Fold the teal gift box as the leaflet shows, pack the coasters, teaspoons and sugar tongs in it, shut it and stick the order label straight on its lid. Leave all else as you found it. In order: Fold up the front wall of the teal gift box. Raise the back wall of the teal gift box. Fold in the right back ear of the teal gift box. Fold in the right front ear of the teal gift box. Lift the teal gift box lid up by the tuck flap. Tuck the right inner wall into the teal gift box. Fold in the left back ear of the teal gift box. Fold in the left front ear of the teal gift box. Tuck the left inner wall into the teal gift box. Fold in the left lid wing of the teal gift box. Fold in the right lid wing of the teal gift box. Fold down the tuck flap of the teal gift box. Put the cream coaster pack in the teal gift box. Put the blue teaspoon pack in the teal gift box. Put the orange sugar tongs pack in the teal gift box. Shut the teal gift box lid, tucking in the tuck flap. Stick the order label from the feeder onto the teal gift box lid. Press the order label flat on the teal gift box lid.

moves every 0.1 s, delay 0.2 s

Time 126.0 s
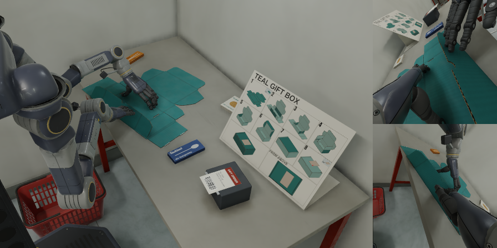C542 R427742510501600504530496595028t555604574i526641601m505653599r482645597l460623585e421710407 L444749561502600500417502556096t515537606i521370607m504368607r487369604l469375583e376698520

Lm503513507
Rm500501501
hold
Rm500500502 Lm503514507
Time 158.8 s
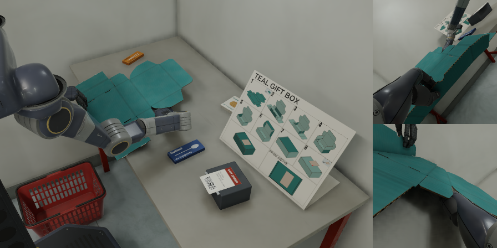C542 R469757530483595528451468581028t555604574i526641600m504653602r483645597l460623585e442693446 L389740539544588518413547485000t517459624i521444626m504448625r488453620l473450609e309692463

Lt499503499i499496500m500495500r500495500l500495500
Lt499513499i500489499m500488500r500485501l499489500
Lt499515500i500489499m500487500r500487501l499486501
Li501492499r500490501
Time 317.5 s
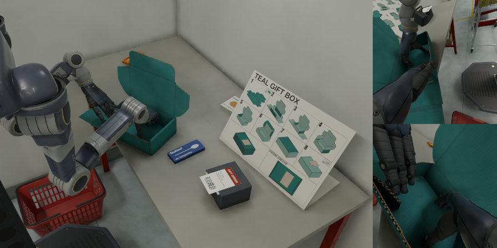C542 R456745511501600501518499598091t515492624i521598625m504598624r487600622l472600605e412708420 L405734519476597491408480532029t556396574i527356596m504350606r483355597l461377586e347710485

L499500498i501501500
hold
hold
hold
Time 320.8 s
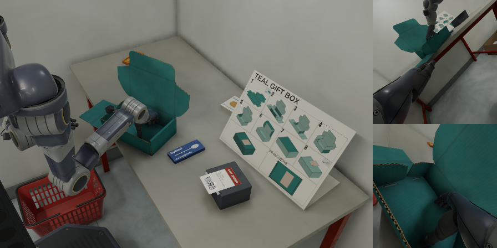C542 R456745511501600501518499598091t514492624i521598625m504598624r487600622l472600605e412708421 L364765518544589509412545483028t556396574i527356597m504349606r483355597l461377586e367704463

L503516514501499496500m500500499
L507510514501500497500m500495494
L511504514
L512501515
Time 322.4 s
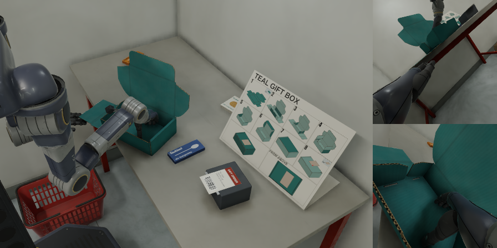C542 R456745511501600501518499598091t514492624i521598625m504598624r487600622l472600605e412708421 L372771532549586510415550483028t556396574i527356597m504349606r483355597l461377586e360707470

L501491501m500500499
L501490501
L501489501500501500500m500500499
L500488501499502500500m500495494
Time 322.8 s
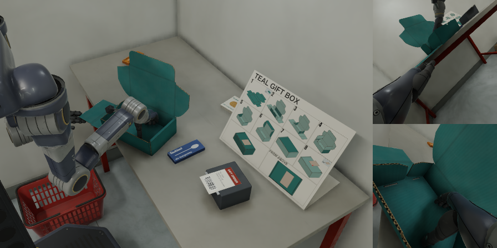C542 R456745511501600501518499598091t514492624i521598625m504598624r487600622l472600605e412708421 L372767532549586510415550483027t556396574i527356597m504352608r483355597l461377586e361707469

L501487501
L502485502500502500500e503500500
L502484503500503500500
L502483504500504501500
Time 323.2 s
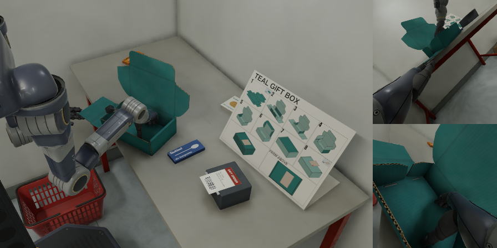C542 R456745511501600501518499598091t514492624i521598625m504598624r487600622l472600605e412708421 L372761533549587508415550486028t556396574i527357597m504349606r483355597l461377586e362707468

L503482504500506500500
L504482505500507500500i500499498
L505483506500508500500m500500499
L506483506500508500500i500498497
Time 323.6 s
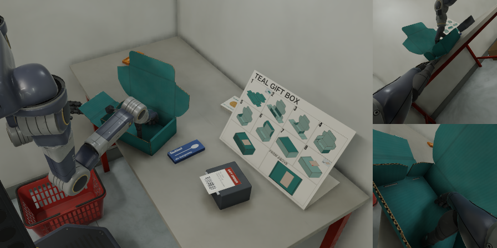C542 R456745511501600501518499598091t514492624i521598625m504598624r487600622l472600605e412708421 L373754534549587505413549492028t556396574i527358598m504349606r483355597l461377586e360708470

L507484506500508500500i500498498m500500499
L508485507500508500500i500498497m500495494
L509485506500508500500i500498498
L511486505500508500500i500499498
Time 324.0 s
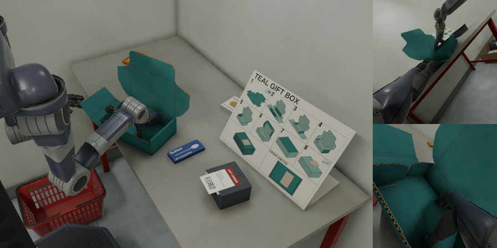C542 R456745511501600501518499598091t514492624i521598625m504598624r487600622l472600605e412708421 L376747537549587499413549503026t556396574i527358598m504352609r483355597l461377586e357709474

L512486504500508500500i500498498
L513487504500508500500
L513488505500508500500
L513488504500508500500
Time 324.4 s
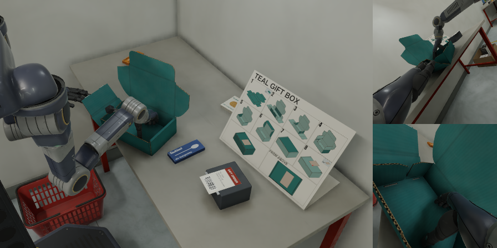C542 R456745511501600501518499598091t514492624i521598625m504598624r487600622l472600605e412708421 L380741539548588493414548514028t556396574i527357597m504350606r483355597l461377586e354710478

L514489504500508500500i500499500
L515489503500508500500
L516490503500508500500m500497496
L517491502500507500500m500496495
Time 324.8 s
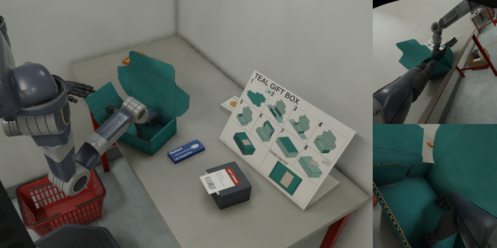C542 R456745511501600501518499598091t514492624i521598625m504598624r487600622l472600605e412708421 L386736540546588487416548525029t556396574i527355596m504350606r483355597l461377586e351710484

L518492501500507500500i500501500m500496494
L518492501500508500500m500496493
L519493501500508501500m500496493
L519494501500508501500m499496492
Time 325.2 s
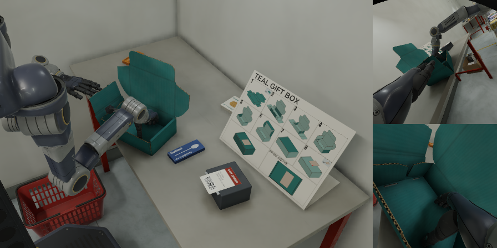C542 R456745511501600501518499598091t514492624i521598625m504598624r487600622l472600605e412708421 L394732541544588480420548536028t556396574i527357597m505349605r483355597l461377586e349710489

L519495501500508500500
L518496501500507500500m499498494
L516497501500506500500i500500501m500496494
L512497500501504500500m500498498
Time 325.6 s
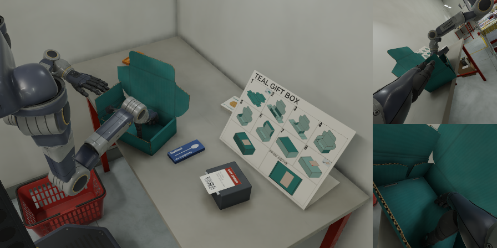C542 R456745511501600501518499598091t514492624i521598625m504598624r487600622l472600605e412708420 L401730541541588476424547544030t556396574i527357596m504346599r483355597l461377586e348709496

L507498500500503500500m500499500
L503499499500501500500m500501502
hold
Lm500501502
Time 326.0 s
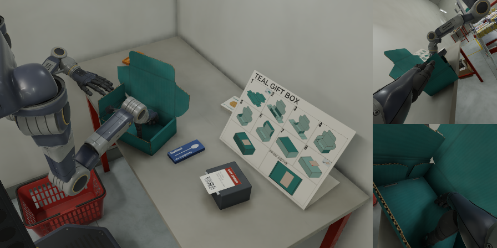C542 R456745511501600501518499598091t514492624i521598625m504598624r487600622l472600605e412708420 L404729541540588474426547548031t556396574i527357597m504345598r483355597l461377586e348709499

L501501500
Lm500501502
L501500500
Lt513508503i499502501m500502502
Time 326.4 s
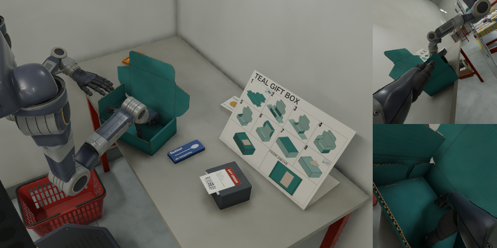C542 R456745511501600501518499598091t514492624i521598625m504598624r487600622l472600605e412708420 L404729541540588474426548548030t556396574i527357597m504345599r483355597l461377586e348709499

Lt529536517i497506505m500507505r501502502
Lt523570533i495510508m500513507r503506505l503499499
Lt489597538i496511507m500519506r504508505l506498498
Lt443602521i497508505m500516503r504508504l508498498
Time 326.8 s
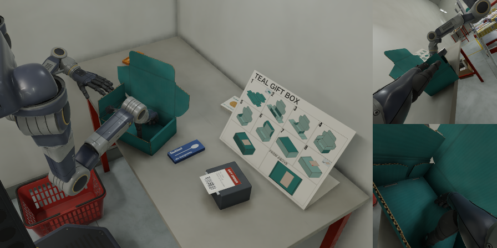C542 R456745511501600501518499598091t514492624i521598625m504598624r487600622l472600605e412708420 L404729541540588474426547548055t582428591i524363602m504353605r484358600l461377585e348709499

Lt439573502m500510501r502505501
Lt457540490m499504500r501503500
Lt481516490r500503500
Lt496506494r500504501
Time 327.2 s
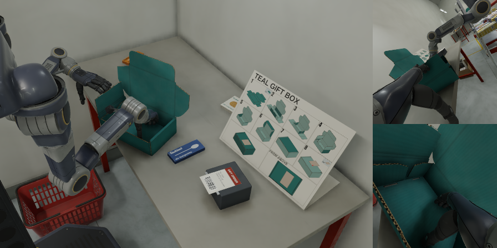C542 R456745511501600501518499598091t514492624i521598625m504598624r487600622l472600605e412708420 L404729541540588474426547548096t523531612i521370607m504370608r487366603l468375584e348709499

Lt494502497r500504501
Lt497497503i500504504m500504504r500505504l501503504
Lt498489509i500512510m500511510r500511510l503509510
Lt500488509i500512510m500512510
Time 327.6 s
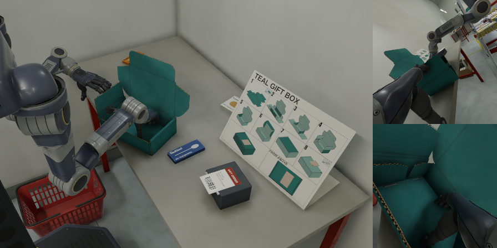C542 R456745511501600501518499598091t514492624i521598625m504598624r487600622l472600605e412708420 L404729541540588474426547548096t515534609i521373609m504372610r487372606l470377586e348709499

Lt500490507i500513509m500513509r500511509l502511510
Lt500494504i500513508m500513508r500512508l500511509
Lt500496502i500513507m500512506r500512507l500511508
Lt500496502i500513505m500512504r500513504l500510507
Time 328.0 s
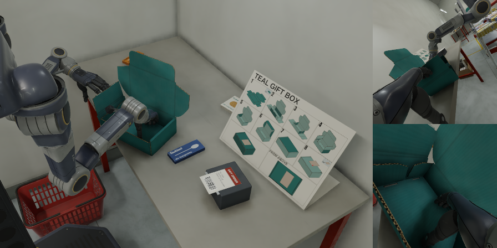C542 R456745511501600501518499598091t514492624i521598625m504598624r487600622l472600605e412708420 L404729541540588474426547548096t515522618i521389622m504389623r487387619l472391599e348709499

Lt500495502i500512502m500512501r500513502l501510506
Lt500493504i500509501m500512500r500512501
Lt500492504i500512500m500512500r500513500l500507503
Lt500489504i500513500m500512500r500512500l500510504
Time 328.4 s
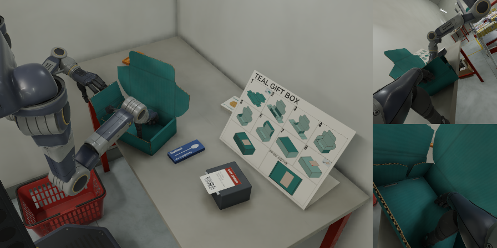C542 R456745511501600501518499598091t514492624i521598625m504598624r487600622l472600605e412708420 L404729541540588474426547548096t515516621i521404625m504405625r488403622l473402606e348709499

Lt500488502i500512500m500512500r500512500
Lt500491501i500505500m500506500r500510500l500511502
Lt500488500i500505500m500505500r500505500l500507501
Lt500488500m500503500r500503500
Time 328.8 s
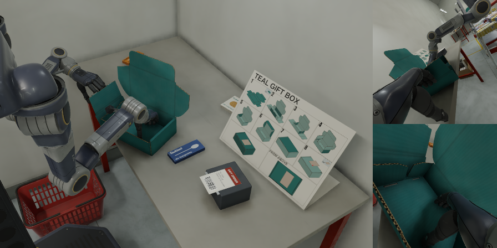C542 R456745511501600501518499598091t514492624i521598625m504598624r487600622l472600605e412708420 L404729541540588474426547548071t515503624i521417625m504417625r488417622l472412609e348709499

Lt500488500m500503500l500502500
Lt500497500m500501500
Lt500490500i500507500m500504500r500501500
Lt501477497i500514498m500507499
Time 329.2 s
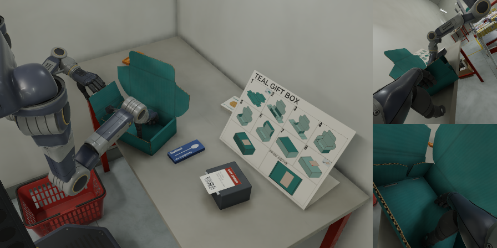C542 R456745511501600501518499598091t514492624i521598625m504598624r487600622l472600605e412708420 L404729541540588474426547548056t515491624i521420625m504420625r488419622l472418610e348709499

Lt502466493i500518497m500509498
Lt500503500i500494500m500497500
L502499499m500493501
L503498499m500491502
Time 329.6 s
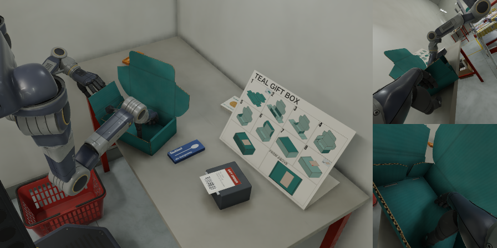C542 R456745511501600501518499598091t514492624i521598625m504598624r487600622l472600605e412708420 L404729541540588474426547548020t516466621i521434624m504427624r488420622l472418610e348709499

L506495498m500494501
L509491498500501499500
L513488496
L516486494499500499500m501499500
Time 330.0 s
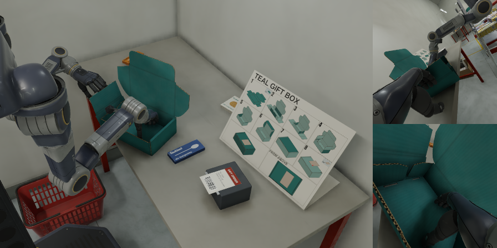C542 R456745511501600501518499598091t514492624i521598625m504598624r487600622l472600605e412708420 L406727541540588474426548548051t515485624i521421625m504418626r488420622l472418610e348709500

L517485494499500499500m501500499
L517485495499500499500m500501499
L515487496499500499500m500501500
L511490497
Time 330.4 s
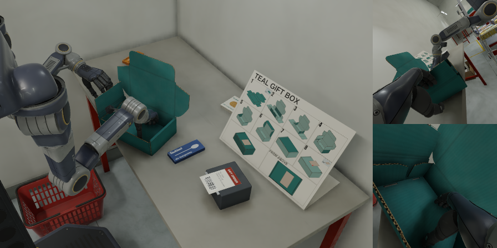C542 R456745511501600501518499598091t514492624i521598625m504598624r487600622l472600605e412708421 L413721539541587473427549547051t515486624i521421625m505419625r488420622l472418610e349709501

L507494498500500499500
L504497499
L502499499m499500500
hold
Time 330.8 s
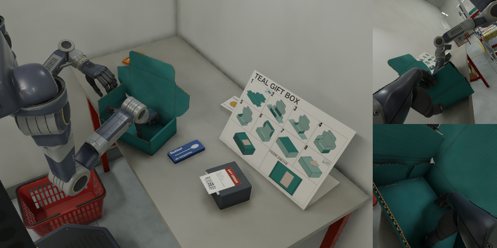C542 R456745511501600501518499598091t514492624i521598625m504598624r487600622l472600605e412708420 L416718538542586472428550547050t515486624i521421625m505420625r488420622l472418610e350709502

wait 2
L502500499
L503500498
L505500497
L507500495
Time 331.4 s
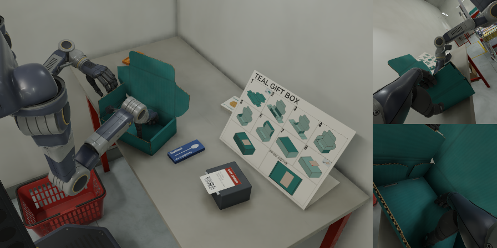C542 R456745511501600501518499598091t514492624i521598625m504598624r487600622l472600605e412708420 L417717537542586473428550547050t515486624i521421625m504421625r488420622l472418610e350709502

L508500494499500499500
L509501494498500498500m501500500
L509501494498500498500
L509501494499500498500
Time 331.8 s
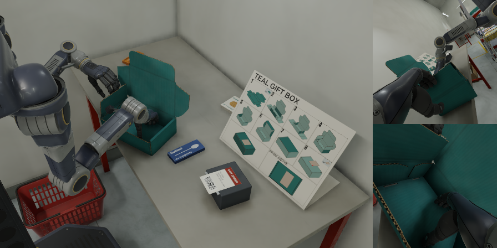C542 R456745511501600501518499598091t514492624i521598625m504598624r487600622l472600605e412708420 L420717535544585471429552547050t515486624i521421625m504421625r488420622l472418610e350709501

L509502494499500498500m500499500
L508503495499500498500
L508504495499500498500
L508506495499500498500
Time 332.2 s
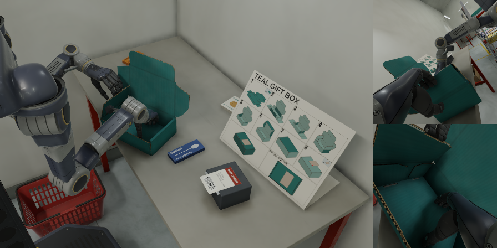C542 R456745511501600501518499598091t514492624i521598625m504598624r487600622l472600605e412708420 L424718533547583469431556546049t515486624i521422625m504421625r488420622l472418610e350709500

L508508495498500498500
L507508495498500498500i501498501
L506509496499500498500
L505510497499500498500
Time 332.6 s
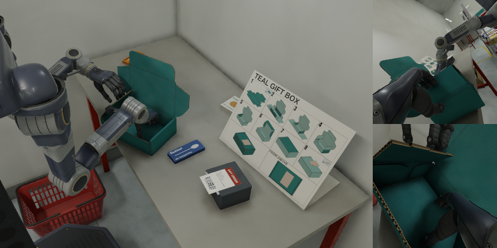C542 R456745511501600501518499598091t514492624i521598625m504598624r487600622l472600605e412708421 L426721531549581467432559544050t515486624i521421625m504421625r488420622l472418610e350709498

L505510497
L504510497i500501500
L503511497
L503511498501500501500i500502500
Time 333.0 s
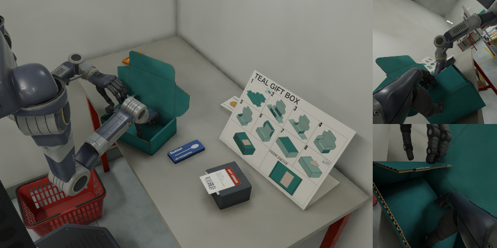C542 R456745511501600501518499598091t514492624i521598625m504598624r487600622l472600605e412708420 L428725530551579466434561543051t515486624i522419626m504419625r488420622l472418610e350709497

L503510498502500502500m500502500
L502509498502500503500
L501507499m500504500
L501505500501500502500
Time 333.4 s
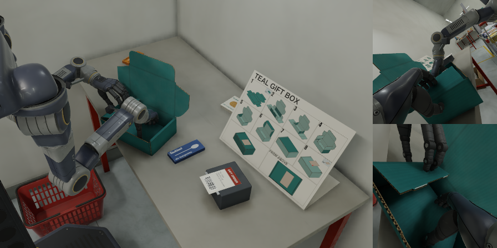C542 R456745511501600501518499598091t514492624i521598625m504598624r487600622l472600605e412708421 L429729529549581468432559545051t515486624i521420626m504418625r488420622l472418610e350710496

Li499501500
Li499501499m500505499
hold
hold
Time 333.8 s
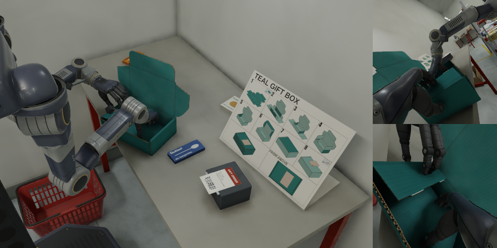C542 R456745511501600501518499598091t514492624i521598625m504598624r487600622l472600605e412708421 L429730529548582468432558545050t515486624i521421626m504419625r488420622l472418610e350710496

Lm500504500
hold
hold
L501501500
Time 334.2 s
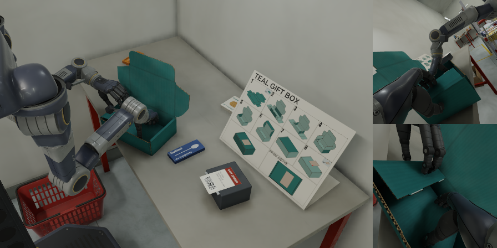C542 R456745511501600501518499598091t514492624i521598625m504598624r487600622l472600605e412708421 L429730529548582468432558545049t515486624i521421625m504421625r488420622l472418610e350710496

L501502499500500501500
L502503499501500502500m500502500
L503503499502500503500
L503504499503500504500
